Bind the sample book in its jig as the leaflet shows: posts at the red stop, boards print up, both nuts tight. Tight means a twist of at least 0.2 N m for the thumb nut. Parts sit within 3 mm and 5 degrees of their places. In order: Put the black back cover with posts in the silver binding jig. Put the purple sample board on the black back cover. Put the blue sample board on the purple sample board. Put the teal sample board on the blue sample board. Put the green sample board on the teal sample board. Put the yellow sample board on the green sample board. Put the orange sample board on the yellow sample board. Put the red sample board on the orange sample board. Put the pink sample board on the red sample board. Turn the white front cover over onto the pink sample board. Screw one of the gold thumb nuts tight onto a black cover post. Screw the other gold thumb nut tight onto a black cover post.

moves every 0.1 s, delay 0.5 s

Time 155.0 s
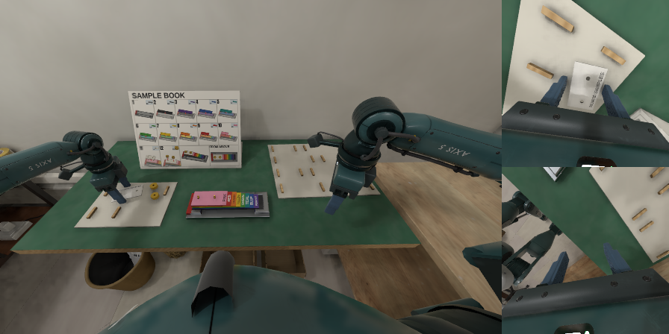C544 R553589311500600500546500589066e622547285 L390621341500600499470501595066e381550269

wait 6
L500500500500500500460
L500500500500500500460
L499500500500500500460
L499500500500500500460
L500500500500500500490
L500500500500500500490
L500500500500500500490
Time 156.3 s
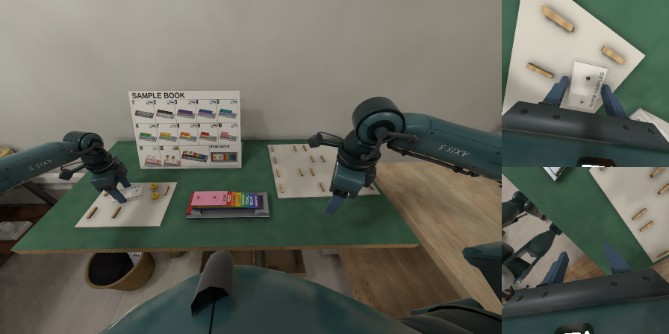C544 R553589311500600500546500589066e622547285 L390621341500600499470501595057e381550269

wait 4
L500498500
L499496501
L499494501
L500494500
L501495499
L501496500
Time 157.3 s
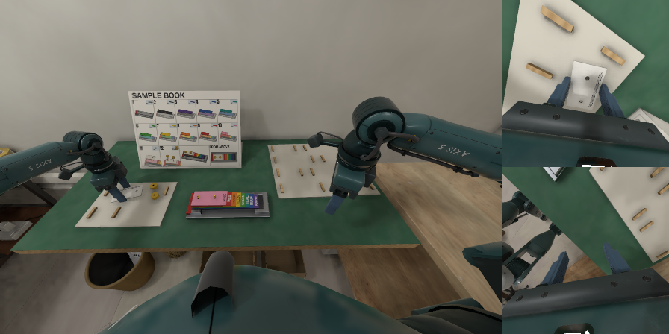C544 R553589311500600500546500589066e622547285 L389621341500600499470501595054e381550269

L500498500
hold
hold
L499495499
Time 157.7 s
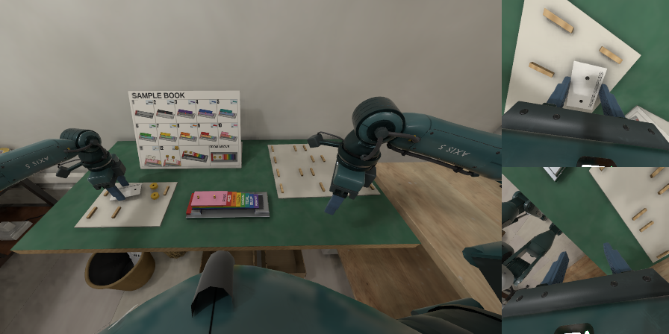C544 R553589311500600500546500589066e622547285 L389619341500600499470501595054e381549268

L499490499500499500500
L500484500500496499500
L501481500500493500500e499489501
L501480501500488500500
L502481501500484500500
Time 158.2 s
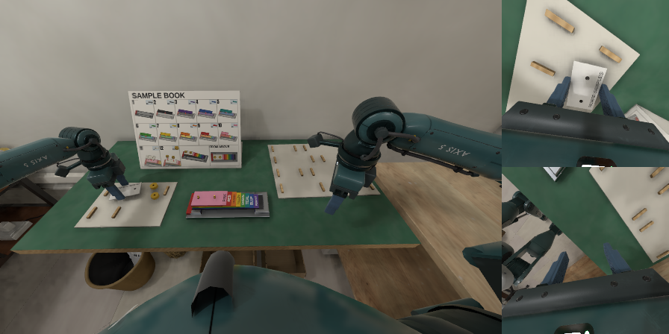C544 R553589311500600500546500589066e622547285 L389618341500600499470501595054e381549268

L504481500500482500500
L507482499500482500500
L511485497500482500500
L516489496499482500500
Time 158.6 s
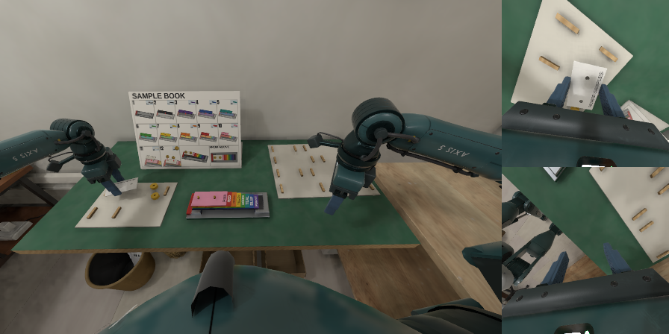C544 R553589311500600500546500589066e622547285 L389611341500600499462501593054e380546267

L518493497499482500500
L520497498500482500500
L520499498500482500500
L520500498500482500500
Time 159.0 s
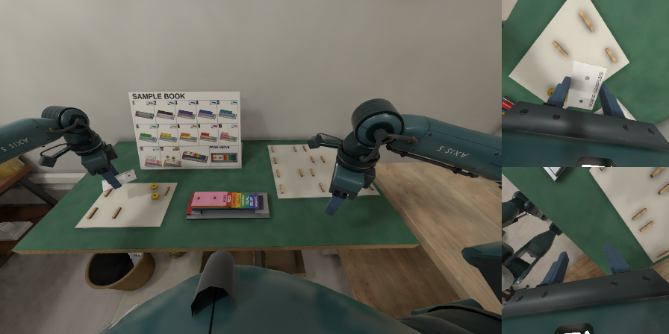C544 R553590311500600500546500589066e622547284 L392603341500600500439500579054e380543267

L519500498500483499500
L519499497500483499500
L519498497500482500500
L520499497500482500500
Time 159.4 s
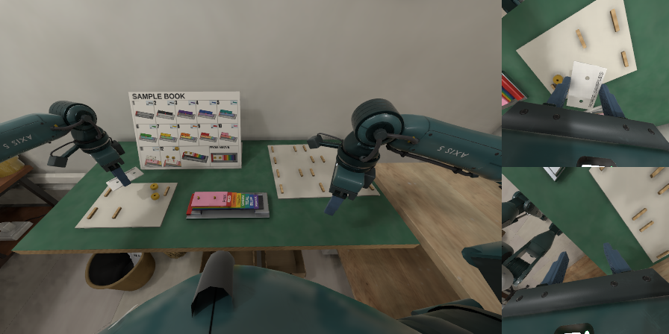C544 R553590311500600500546500589066e622547284 L399601340500600499422501562054e380542268

L520499497500482500500
L519499496500482500500e502496504
L519499496500482500500
L520499496500482500500
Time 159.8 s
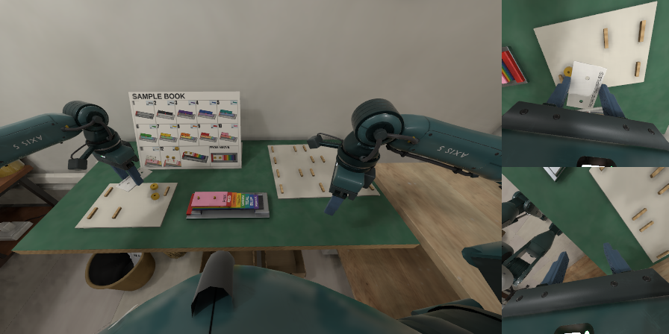C544 R553590311500600500546500589066e622547284 L409600339501600499406501535054e381542269

L521499496500482500500
L520499497500482500500
L520500498500482500500
L519500498500482500500
